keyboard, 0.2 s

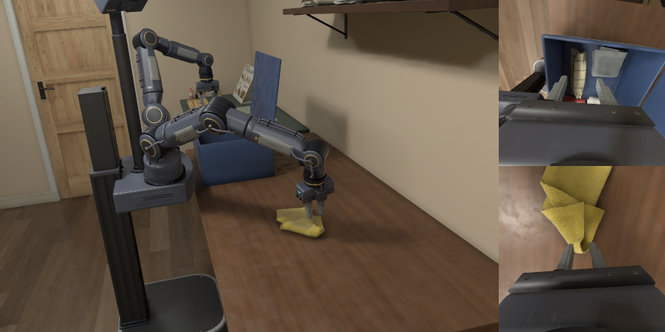R 159 627 1282, 0 97 26, 91 -11 40, 31. L -236 438 2201, 0 100 0, 97 0 22, 56. Base. Camera 711, -3 33 94, 100 8 0

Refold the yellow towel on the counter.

R> d1 r5 w7 k4 q4 z6
